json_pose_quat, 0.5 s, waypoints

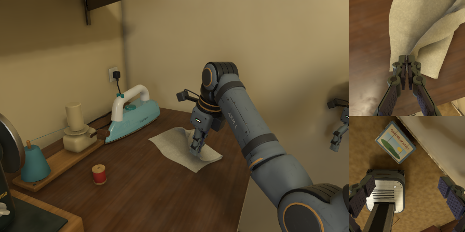R 532 -217 -20, 0 0 -100, 0 -100 0, 106. L 601 322 50, 28 7 -96, 47 -88 7, 2. Camera 76 599 406, 85 -34 -40, -37 -93 1
{"right": {"position": [0.532, -0.217, -0.020], "rotation": [0.000, -1.000, 0.000, 0.001], "gripper": 0.106}, "left": {"position": [0.601, 0.322, 0.050], "rotation": [0.001, -0.959, -0.245, -0.144], "gripper": 0.002}}

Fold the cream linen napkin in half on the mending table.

{"right": {"position": [0.532, -0.217, -0.021]}, "left": {"position": [0.584, 0.356, 0.026], "rotation": [0.001, -0.959, -0.245, -0.143], "gripper": 0.005}}
